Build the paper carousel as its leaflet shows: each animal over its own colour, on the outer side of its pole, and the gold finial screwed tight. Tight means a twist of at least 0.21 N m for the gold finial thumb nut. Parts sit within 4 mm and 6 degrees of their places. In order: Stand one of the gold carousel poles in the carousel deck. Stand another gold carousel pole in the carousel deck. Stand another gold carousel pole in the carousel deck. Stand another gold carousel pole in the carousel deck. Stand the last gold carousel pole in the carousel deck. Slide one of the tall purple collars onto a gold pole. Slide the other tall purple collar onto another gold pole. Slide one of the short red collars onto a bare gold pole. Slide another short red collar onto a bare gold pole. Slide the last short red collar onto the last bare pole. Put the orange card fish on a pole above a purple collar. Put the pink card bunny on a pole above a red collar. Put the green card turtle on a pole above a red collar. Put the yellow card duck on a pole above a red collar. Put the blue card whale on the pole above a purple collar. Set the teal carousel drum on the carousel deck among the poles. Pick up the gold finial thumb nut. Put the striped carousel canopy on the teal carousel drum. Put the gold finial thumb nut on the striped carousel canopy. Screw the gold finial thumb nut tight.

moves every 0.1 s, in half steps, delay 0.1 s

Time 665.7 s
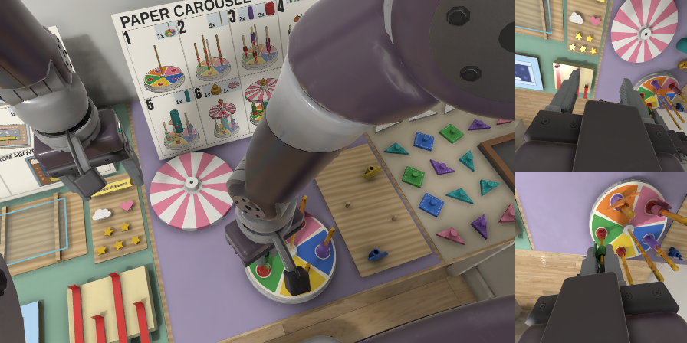C559 R500640298500600500581500558015e524519285 L444618318500600500595500531066e459502285

R502512499
R502512499
R502510499
R502510499
R502510499
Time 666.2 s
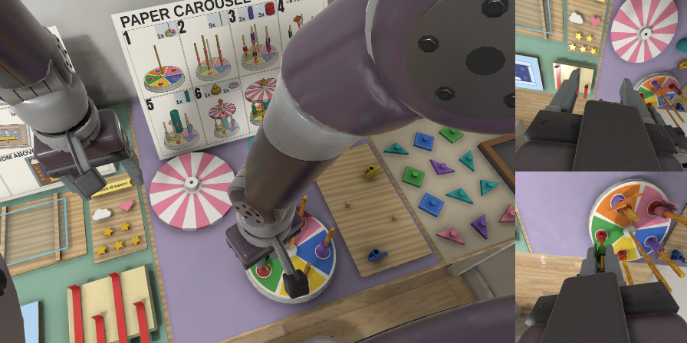C559 R500643298500600500581500558015e523521285 L444618318500600500595500531066e459502285

R501510498
R501508498
R502510499
R502510499
R502510501
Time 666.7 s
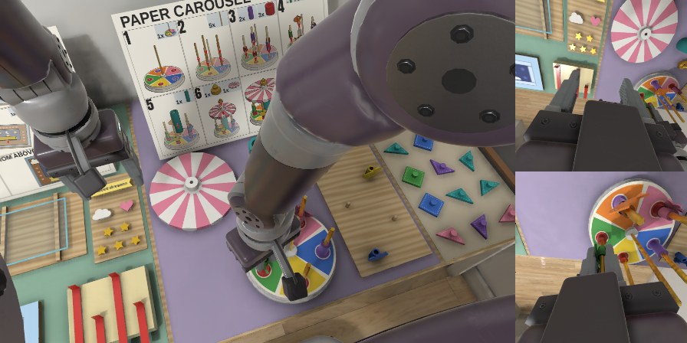C559 R500647298500600500581500558015e522525286 L444618318500600500595500531066e459502285

R502508501
R502508499
R501510498
R501510498
R502510499
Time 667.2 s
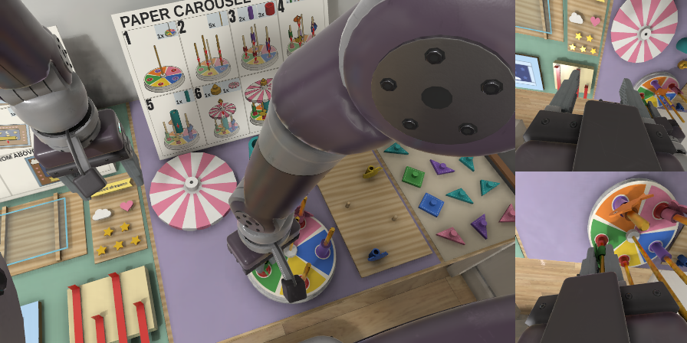C559 R500650298500600500581500558015e521527286 L444618318500600500595500531066e459502285

R502510499
R502508501
R500506500
R502506499
R502506499
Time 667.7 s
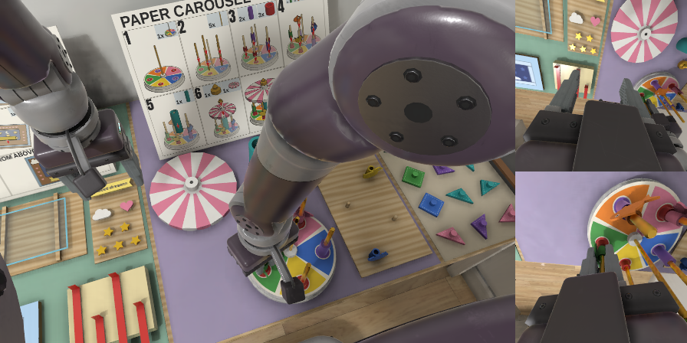C559 R499652298500600500581500558015e520529286 L444618318500600500595500531066e459502285

R502504499
R501504498
hold
R502498499
hold
